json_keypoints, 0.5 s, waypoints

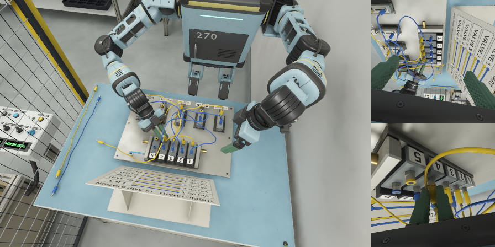R 535 -179 79, 41 58 -71, -81 58 1, 13. L 620 75 342, -9 -37 -93, 97 -25 1, 110. Base. Camera 943 -26 911, -51 -7 -86, -15 99 1
{"right": {"points": [486.2, -248.3, 164.2, 548.3, -188.4, 79.2, 521.8, -169.5, 79.4]}, "left": {"points": [630.1, 119.3, 453.2, 682.4, 58.6, 342.9, 557.0, 91.4, 341.5]}, "base": [0.0, 0.0, 0.000]}

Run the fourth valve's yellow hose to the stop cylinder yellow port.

{"right": {"points": [484.2, -250.9, 170.9, 552.8, -195.9, 85.8, 513.5, -167.7, 86.1]}, "left": {"points": [630.1, 119.1, 452.9, 682.4, 58.5, 342.5, 557.0, 91.2, 341.2]}, "base": [0.0, -0.1, 0.000]}
